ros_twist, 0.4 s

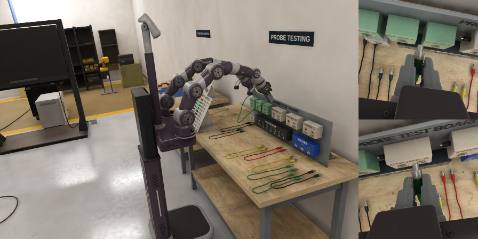R 660 -154 326, 55 -1 -84, -1 -100 0, 13. L 662 44 327, 55 -1 -84, -2 -100 0, 13. Base. Camera -338 -1550 867, 25 90 -35, 95 -30 -10

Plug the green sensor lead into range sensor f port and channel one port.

right_twist: {linear: {x: 0.004, y: 0.001, z: -0.046}, angular: {x: 0.00, y: 0.00, z: 0.01}}
right_gripper: {position: 0.000}
left_twist: {linear: {x: -0.001, y: -0.016, z: -0.039}, angular: {x: 0.00, y: 0.00, z: 0.00}}
left_gripper: {position: 0.000}
cmd_vel: {linear: {x: 0.000, y: 0.000}, angular: {z: 0.000}}
